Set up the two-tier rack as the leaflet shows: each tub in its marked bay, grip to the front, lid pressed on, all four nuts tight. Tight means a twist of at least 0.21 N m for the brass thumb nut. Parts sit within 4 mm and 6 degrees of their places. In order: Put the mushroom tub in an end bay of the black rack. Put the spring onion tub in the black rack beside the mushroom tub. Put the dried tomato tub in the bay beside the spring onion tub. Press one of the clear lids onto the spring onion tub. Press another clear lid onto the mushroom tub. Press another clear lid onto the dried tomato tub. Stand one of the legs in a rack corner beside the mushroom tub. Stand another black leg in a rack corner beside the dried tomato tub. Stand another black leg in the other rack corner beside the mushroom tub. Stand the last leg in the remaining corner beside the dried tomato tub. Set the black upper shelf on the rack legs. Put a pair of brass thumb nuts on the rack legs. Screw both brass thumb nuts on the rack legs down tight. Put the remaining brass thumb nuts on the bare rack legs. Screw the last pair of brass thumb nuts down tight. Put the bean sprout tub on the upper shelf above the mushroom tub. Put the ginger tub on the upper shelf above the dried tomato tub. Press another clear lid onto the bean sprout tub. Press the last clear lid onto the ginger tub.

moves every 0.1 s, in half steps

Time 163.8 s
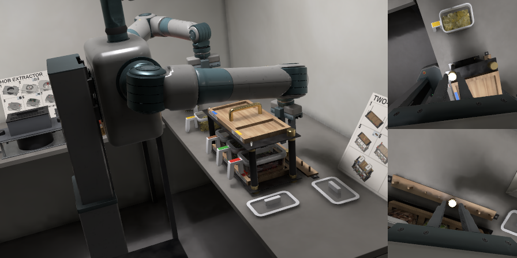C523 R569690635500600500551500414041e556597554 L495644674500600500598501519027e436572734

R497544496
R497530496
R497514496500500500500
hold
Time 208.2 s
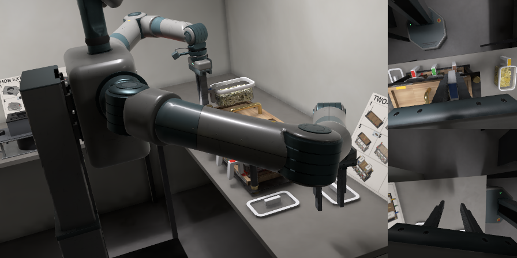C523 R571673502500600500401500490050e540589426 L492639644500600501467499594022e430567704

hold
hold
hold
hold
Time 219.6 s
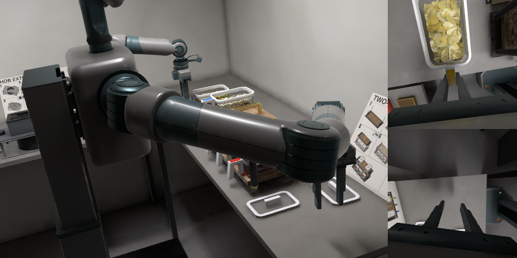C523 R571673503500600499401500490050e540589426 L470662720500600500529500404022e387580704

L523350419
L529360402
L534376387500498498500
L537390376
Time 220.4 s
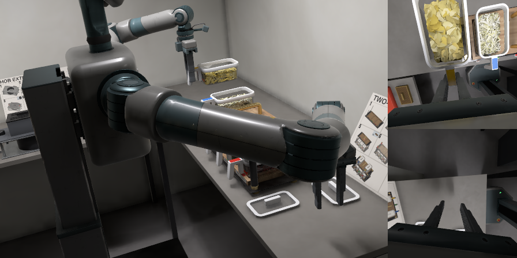C523 R571673503500600499401500490050e540589426 L481625681500600500530501405022e402573706

L550468336498498498500
L550478336
L548488336
L546494336
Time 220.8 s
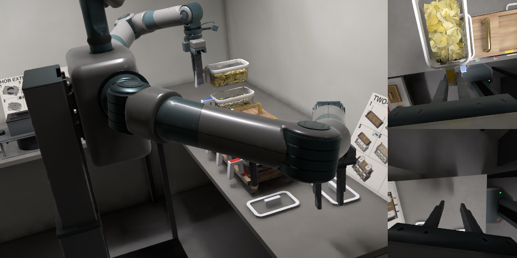C523 R571673503500600499401500490050e540589426 L490621654499600500531501405022e424567705

L546494338500500498500
L548492336e670456448
L548498336498498498500e670458434
L548506336
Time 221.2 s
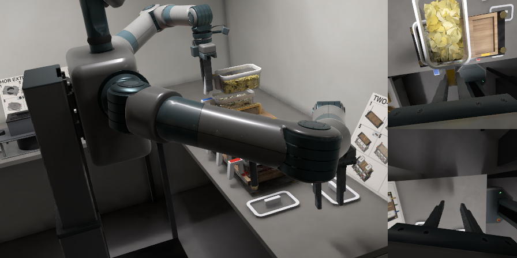C523 R571673503500600499401500490050e540589426 L498621627499600501532501405022e452559697

L546520338
L545534343
L541560355
L534582375499498496500
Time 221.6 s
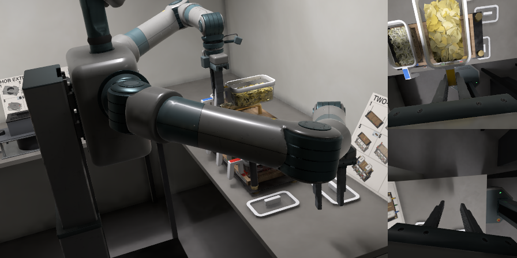C523 R571673503500600500401500490050e540589426 L506626601499600500532501405022e479558681

L523590415
L511582456
L504554485
hold
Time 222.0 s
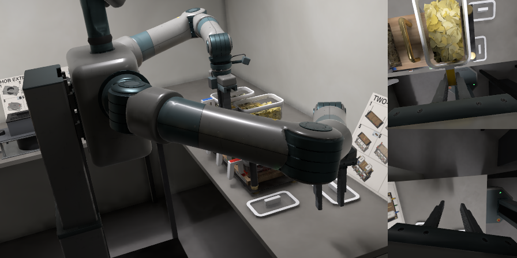C523 R571673503500600500401500490050e540589426 L509640590499600500533501406022e490566673

L498508500500500498500
hold
hold
L498496500501500496500
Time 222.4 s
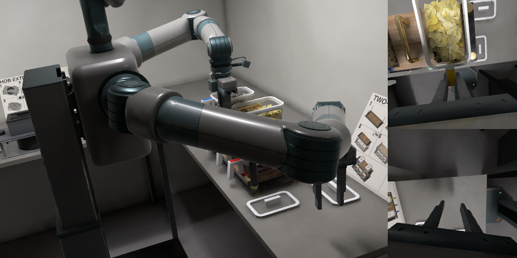C523 R571673503500600500401500490050e539589426 L509642590499600500533500406022e491567672

Le498494502
hold
hold
hold
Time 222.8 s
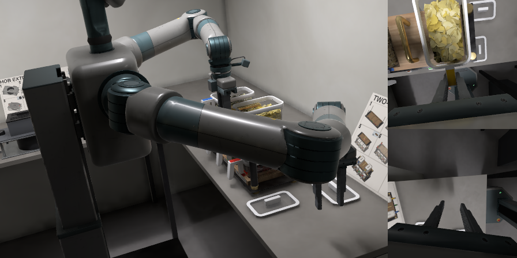C523 R571673503500600500401500490050e539589426 L509641590500600500533500406022e490566672

hold
hold
L498498502
L496498503
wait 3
L501498506
L504502512
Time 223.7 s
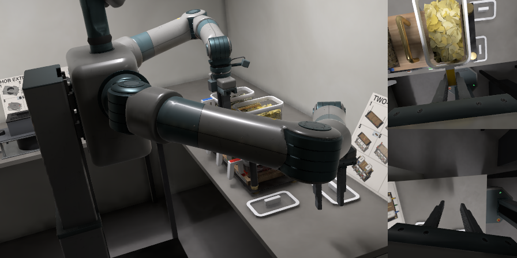C523 R571673503500600500401500490050e539589426 L509642591500600500533500405022e490567673

L504502512
L501504508
L501510504
L500518500
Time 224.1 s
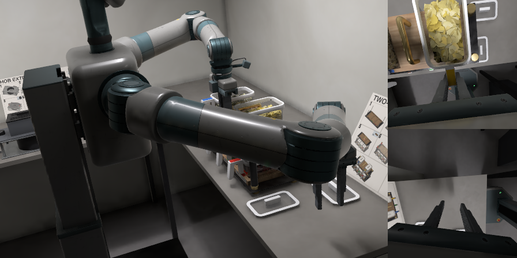C523 R571673503500600500401500490050e539589426 L510643592500600500533500406022e490568674

L500524500
L500524500
L498522500
L498518500
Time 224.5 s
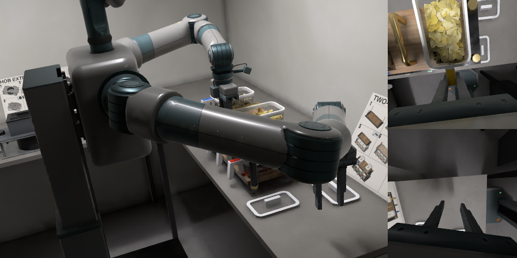C523 R571673503500600500401500490050e539589426 L510648592500600500533500406022e490571673

L498510502
L498504502
L498502502
hold
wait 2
